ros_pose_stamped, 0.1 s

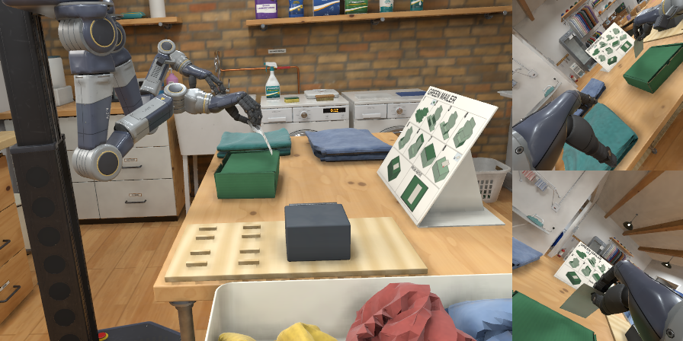R 490 -109 1057, 63 -22 -74, 70 -24 67, 0, tips 14 42 123, 20 51 125, 4 53 124, -12 45 120, -28 50 109. L 399 300 1083, 20 -14 -97, -79 56 -25, 96, tips 15 12 123, 21 -105 124, 4 -106 125, -13 -107 122, -28 -105 102. Base. Camera 214 -1357 1283, 20 94 -28, 97 -22 -5
right_pose: {position: {x: 0.4895, y: -0.1095, z: 1.0566}, orientation: {x: 0.759, y: 0.543, z: 0.207, w: 0.292}}
right_gripper: {position: 0.0000}
right_thumb: {thumb_x: 0.0139, thumb_y: 0.0419, thumb_z: 0.1228}
right_index: {index_x: 0.0200, index_y: 0.0508, index_z: 0.1251}
right_middle: {middle_x: 0.0041, middle_y: 0.0531, middle_z: 0.1245}
right_ring: {ring_x: -0.0124, ring_y: 0.0450, ring_z: 0.1197}
right_little: {little_x: -0.0278, little_y: 0.0500, little_z: 0.1092}
left_pose: {position: {x: 0.3992, y: 0.3004, z: 1.0833}, orientation: {x: -0.458, y: 0.880, z: -0.110, w: 0.057}}
left_gripper: {position: 0.0960}
left_thumb: {thumb_x: 0.0151, thumb_y: 0.0123, thumb_z: 0.1230}
left_index: {index_x: 0.0210, index_y: -0.1053, index_z: 0.1243}
left_middle: {middle_x: 0.0041, middle_y: -0.1064, middle_z: 0.1250}
left_ring: {ring_x: -0.0126, ring_y: -0.1073, ring_z: 0.1217}
left_little: {little_x: -0.0277, little_y: -0.1047, little_z: 0.1020}
base: {forward: 0.0000, left: 0.0000, turn_left: 0.000}

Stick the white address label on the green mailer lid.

right_pose: {position: {x: 0.4885, y: -0.1089, z: 1.0529}, orientation: {x: 0.764, y: 0.536, z: 0.212, w: 0.289}}
right_thumb: {thumb_x: 0.0190, thumb_y: 0.0627, thumb_z: 0.1137}
right_index: {index_x: 0.0195, index_y: 0.0351, index_z: 0.1178}
right_middle: {middle_x: 0.0044, middle_y: 0.0452, middle_z: 0.1204}
right_ring: {ring_x: -0.0123, ring_y: 0.0455, ring_z: 0.1201}
right_little: {little_x: -0.0278, little_y: 0.0499, little_z: 0.1093}
left_thumb: {thumb_x: 0.0153, thumb_y: 0.0121, thumb_z: 0.1234}
left_index: {index_x: 0.0210, index_y: -0.1047, index_z: 0.1243}
left_middle: {middle_x: 0.0042, middle_y: -0.1056, middle_z: 0.1251}
left_little: {little_x: -0.0277, little_y: -0.1049, little_z: 0.1022}
base: {forward: 0.0001, left: 0.0002, turn_left: 0.000}
